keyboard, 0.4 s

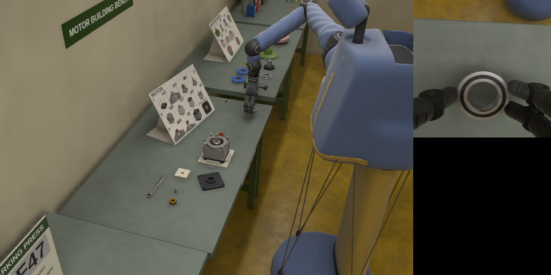R 252 1264 2157, -1 100 0, -33 0 -94, 60, tips 0 -42 170, 15 41 172, -15 40 172. Base. Camera 1319, 0 56 83, 100 0 0

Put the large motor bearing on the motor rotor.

> a44 r34 s82 x15
